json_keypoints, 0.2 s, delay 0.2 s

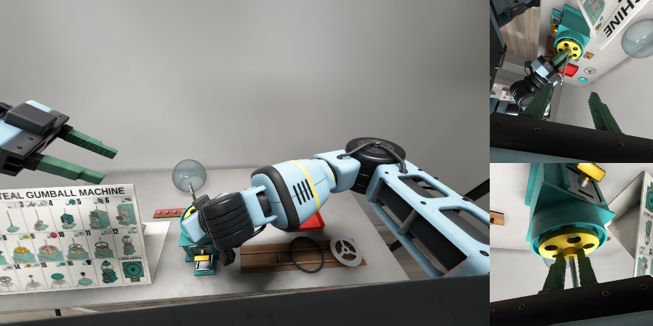R 363 96 173, 52 42 -75, -62 78 0, 20. L 359 238 372, 11 -66 -74, 99 17 0, 59. Base. Camera 116 -7 575, 74 -6 -67, -8 -100 0
{"right": {"points": [300.4, 46.1, 262.4, 375.2, 80.5, 172.9, 350.4, 111.5, 172.9]}, "left": {"points": [345.6, 317.5, 460.9, 398.3, 245.1, 371.8, 320.2, 231.7, 371.8]}, "base": [0.0, 0.0, 0.000]}

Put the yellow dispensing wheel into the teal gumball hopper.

{"right": {"points": [299.3, 46.3, 259.4, 367.9, 88.3, 169.9, 355.4, 104.0, 169.9]}, "left": {"points": [345.5, 317.4, 461.1, 398.2, 245.1, 371.9, 320.1, 231.6, 371.8]}, "base": [0.1, 0.0, 0.000]}
